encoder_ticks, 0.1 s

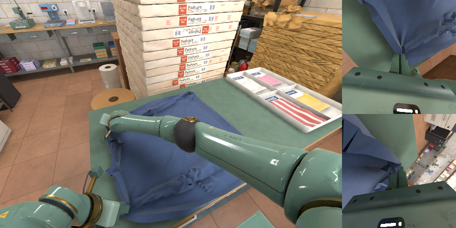R joints 72 -5 -81 36 39 -35 -75, 724 38 858, 74 28 -61, 22 77 61, 3. L joints 76 39 -102 131 72 -69 82, 321 44 862, 7 -42 -90, -60 -75 30, 3. Torso joints 321. Base. Head -25 42. Camera 149 -35 1364, 67 -31 -67, -42 -91 0
2865,1990,1122,2459,2494,1649,1190,3,2917,2494,892,3543,2868,1264,2975,3,321,0,0,2048,1764,2525

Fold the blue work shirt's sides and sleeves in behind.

2866,1974,1120,2433,2496,1657,1182,2,2914,2504,890,3543,2865,1269,2966,1,321,0,0,2048,1765,2525
